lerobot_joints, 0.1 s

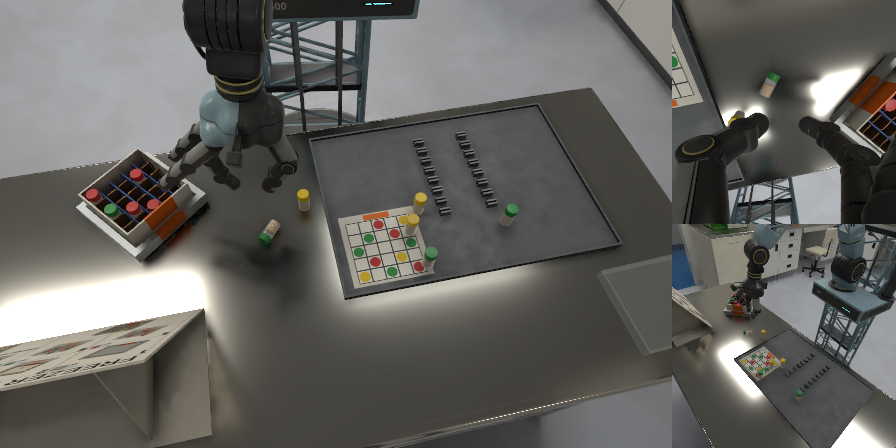R joints 0 20 -9 126 -1 29 87, 589 -91 999, 10 -8 -99, -8 -99 7, 33, tips 0 -29 176, 30 125 157, 0 27 178, -30 124 157. Torso joints 530. Camera 1022 31 1583, -51 2 -86, 4 100 0
{"j1.pos": 0.0, "j2.pos": 19.6, "j3.pos": -9.0, "j4.pos": 125.7, "j5.pos": -1.2, "j6.pos": 28.5, "j7.pos": 87.2, "grip.pos": 22, "thumb_x.pos": 0.0, "thumb_y.pos": -29.2, "thumb_z.pos": 176.0, "index_x.pos": 30.3, "index_y.pos": 124.6, "index_z.pos": 157.1, "middle_x.pos": 0.0, "middle_y.pos": 27.4, "middle_z.pos": 178.1, "ring_x.pos": -30.3, "ring_y.pos": 124.3, "ring_z.pos": 157.1, "t1.pos": 530.1}

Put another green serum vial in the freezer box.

{"j1.pos": 7.8, "j2.pos": 18.8, "j3.pos": -2.0, "j4.pos": 127.4, "j5.pos": 1.0, "j6.pos": 24.0, "j7.pos": 69.7, "grip.pos": 22, "thumb_x.pos": 0.0, "thumb_y.pos": -29.9, "thumb_z.pos": 175.9, "index_x.pos": 30.3, "index_y.pos": 125.0, "index_z.pos": 157.1, "middle_x.pos": 0.0, "middle_y.pos": 27.9, "middle_z.pos": 178.1, "ring_x.pos": -30.3, "ring_y.pos": 125.1, "ring_z.pos": 157.3, "t1.pos": 530.1}
